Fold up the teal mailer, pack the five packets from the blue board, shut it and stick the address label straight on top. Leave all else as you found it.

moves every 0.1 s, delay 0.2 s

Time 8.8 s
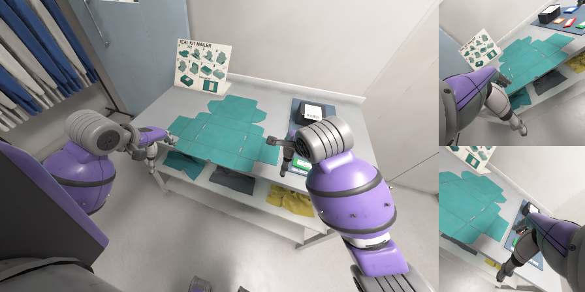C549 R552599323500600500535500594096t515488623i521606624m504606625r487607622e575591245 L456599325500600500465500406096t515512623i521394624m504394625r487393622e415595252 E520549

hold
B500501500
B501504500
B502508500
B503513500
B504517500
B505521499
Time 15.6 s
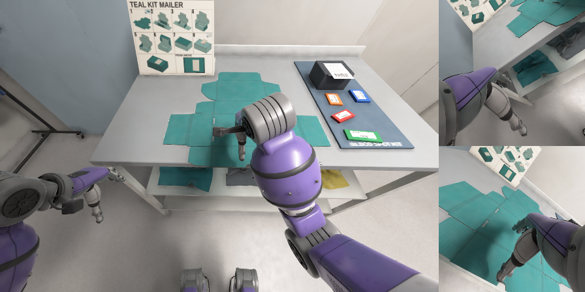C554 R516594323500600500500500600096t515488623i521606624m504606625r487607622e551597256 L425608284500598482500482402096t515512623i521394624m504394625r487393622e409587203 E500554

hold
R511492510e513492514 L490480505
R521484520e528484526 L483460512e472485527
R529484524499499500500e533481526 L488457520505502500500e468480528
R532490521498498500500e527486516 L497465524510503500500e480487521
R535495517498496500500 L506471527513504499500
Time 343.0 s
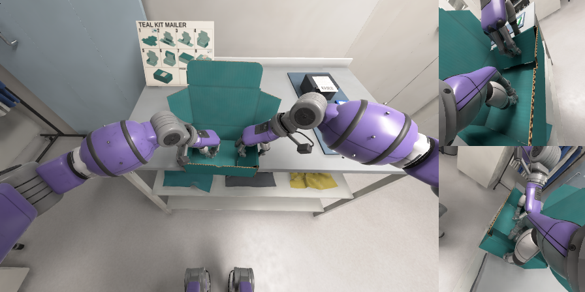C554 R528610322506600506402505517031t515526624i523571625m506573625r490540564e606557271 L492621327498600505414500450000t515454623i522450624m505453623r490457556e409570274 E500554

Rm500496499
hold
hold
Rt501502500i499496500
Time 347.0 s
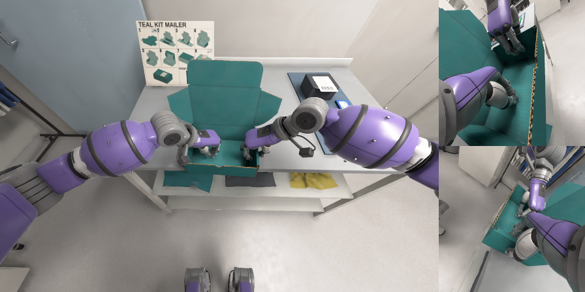C554 R530613321507600507401506516007t515535624i523556624m505557623r489544556e606558269 L492621327498600505414501450000t515454623i522449624m505453623r490457556e409570274 E500554

Rt506538479r500499500
hold
Rt506539479i499485494m501488494
hold
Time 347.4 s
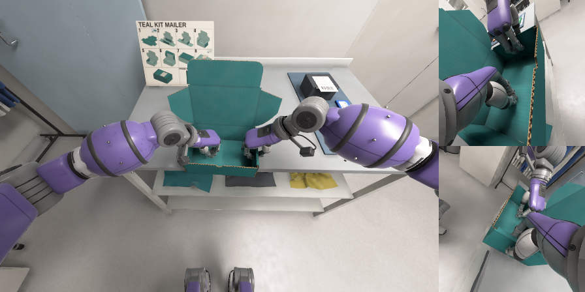C554 R530612321507600507401506516004t515536624i521554623m504555623r489544556e606557269 L492621327498600505414501450000t515454623i521449624m505453623r490457556e409570274 E500554

hold
hold
hold
hold
hold
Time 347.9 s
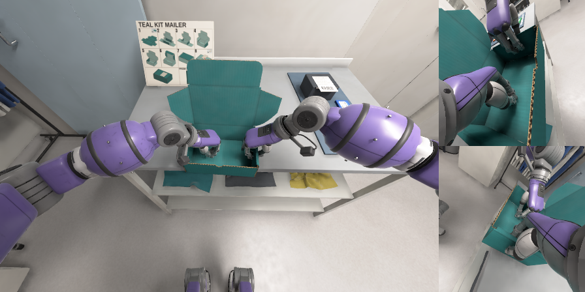C554 R530612321507600506402506516003t516536624i523554624m507556624r489544556e606557269 L492621327498600505414501450000t515454623i521449624m505453623r490457556e409570274 E500554

Rt504539478r500500499
hold
R498498500
R498497500
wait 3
R498500500t502533484i497488495m499490496
R498502500t501529487i498491496m499493497
R499503500t501525489i499492497m499494498
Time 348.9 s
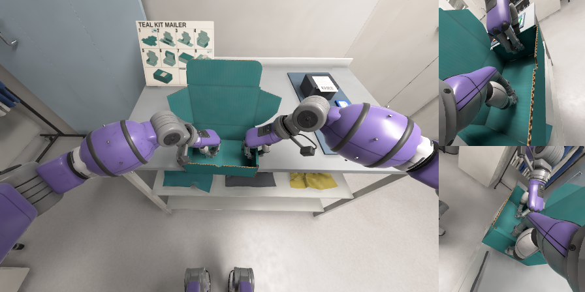C554 R530612321507600506402506516004t516536624i523554624m507556624r489544556e606557269 L492620327498600505414501450000t515454623i521449624m505453623r490457556e409570274 E500554

R499504500t501523490i499493497m499495497
R499504500t500522491i499494498m499496498
R499504500t500520492i499495498m500497498
R499505500m500497499
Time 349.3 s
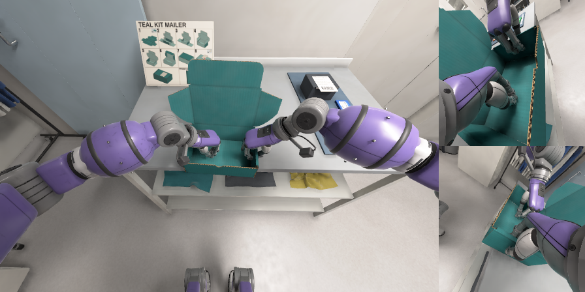C554 R530613321506600507402505517004t515536624i523554624m506556624r489544555e606558269 L492621327498600505414501450000t515454623i521449624m505453623r490457556e409570274 E500554

R499507500t500519493i499496498
R499508500m500498499
Rt500518493i499497499
R499508500i500497499
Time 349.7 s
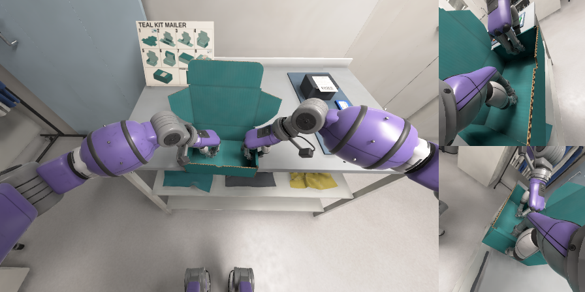C554 R529614322506600507402505517005t515535624i523554624m506556623r489544555e606558269 L492621327498600505414501450000t515454623i521449624m505453623r490457556e409571274 E500554

hold
R500508500t499518493m500499500
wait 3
Ri499498500
hold
hold
Rt499509497i500498499m500499500
Rt500499500i500500499m500499500
Ri500501500m500501500
Rt500499500i500502500m500502500
Rt500499500i500503500m500503500r500500501
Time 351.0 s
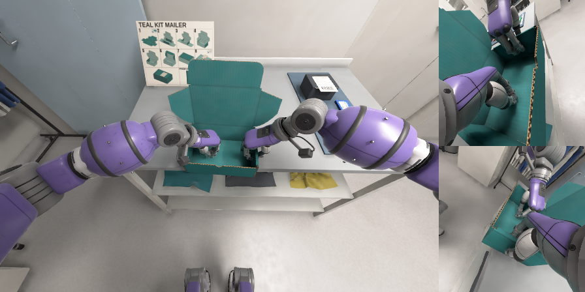C554 R529614322506600507401505516008t515532624i523555624m506556624r489543554e606558269 L492621327498600505414501450000t515454623i521449624m505453623r490457556e409571274 E500554

Ri500503500m500504500
Rt500493500i501510501m500509501r500499502
Rt500493500i501510501m500509501r501498508
hold
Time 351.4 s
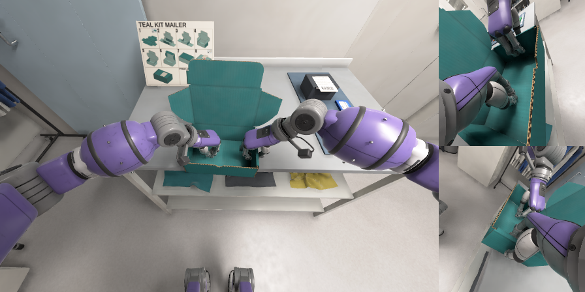C554 R529614322506600507401505516020t515528624i523562625m506564625r489543554e606558269 L492621327498600505414501450000t515454623i521449624m505453623r490457556e409571274 E500554

Rt500499500i500504501r501498513
Rr500498513
Ri500501500r500499510
Rr499500511
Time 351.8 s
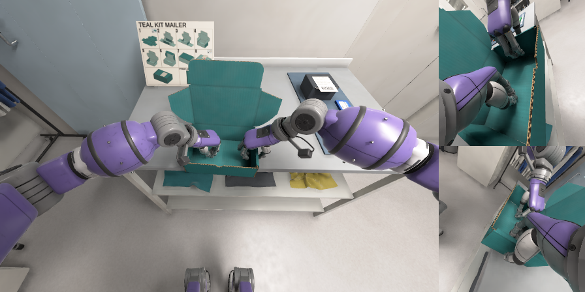C554 R529613322506599508401505517028t515525624i524568626m506568625r491540561e606558269 L492621327498600505414501450000t515454623i521449624m505453623r490457556e409571274 E500554

Rr499501511
Rr499501512
Rr500502512
R502511500r500503512
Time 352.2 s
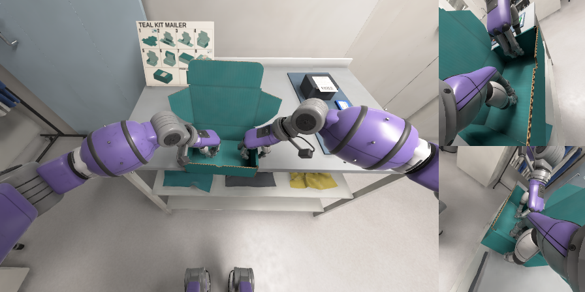C554 R529613322506599509401504517028t515525624i524568625m506568625r490539564e606558269 L492621327498600505414501450000t515454623i521449624m505453623r490457556e409571274 E500554

hold
R502511500r499504511
R502510500
R502509499
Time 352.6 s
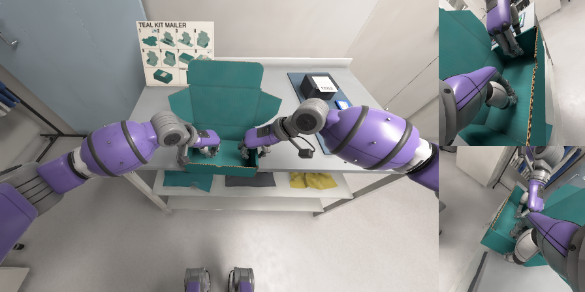C554 R529613322506599509401504517028t515525624i524568625m506568625r490539566e607558269 L492621327498600505414501450000t515454623i521449624m505453623r490457556e409571274 E500554

R502508499r500503509
R501507499r500503508
R501506500
R500505500
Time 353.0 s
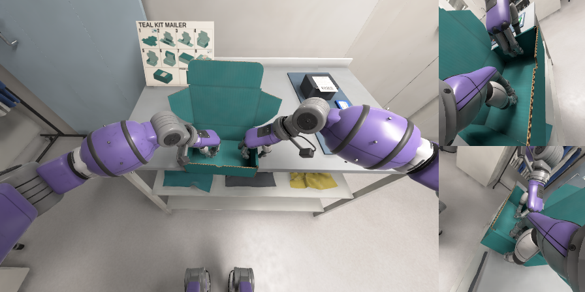C554 R529612322506599508402504517028t515525624i524568625m506568625r490540569e607558269 L492621327498600505414501450000t515454623i521449624m505453623r490457556e409571274 E500554

R500503500r499501505
R501502500r499501504
R501501500r500500502
R501500500r500499501
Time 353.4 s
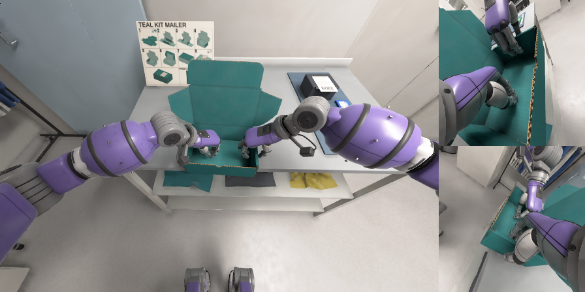C554 R529611321506600507402505517028t515525624i524568625m506568625r489542572e607557269 L492621327498600505414501450000t515454623i521449624m505453623r490457556e409570274 E500554

Rr500498500
Rr500499497
Rr500500496
Rr501500496
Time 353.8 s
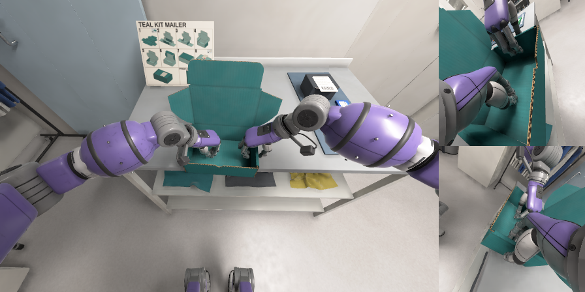C554 R529611321507600506402505516028t515525624i524568625m506568625r489541572e606557269 L492621327498600505414501450000t515454623i521449624m505453623r490457556e409570274 E500554

Rr500500496
hold
R501503500
hold
